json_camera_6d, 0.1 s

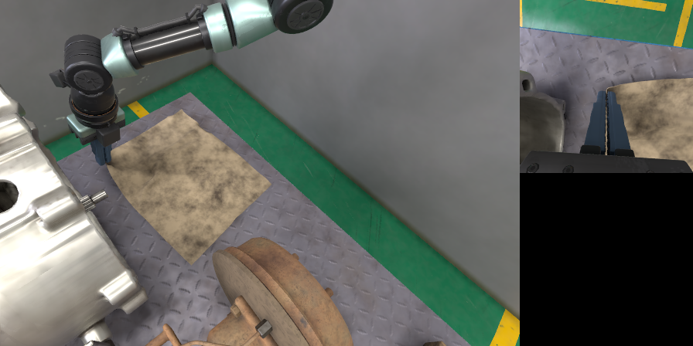R -319 -31 618, -33 49 80, 64 -51 58, 2. Camera 600, 15 -53 -84
{"arm": {"position": [-0.319, -0.031, 0.618], "rotation": [-0.694, -0.704, 0.148, 0.639, -0.509, 0.576], "gripper": 0.002}}

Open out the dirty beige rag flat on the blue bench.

{"arm": {"position": [-0.336, -0.020, 0.633], "rotation": [-0.707, -0.696, 0.125, 0.615, -0.518, 0.594], "gripper": 0.000}}
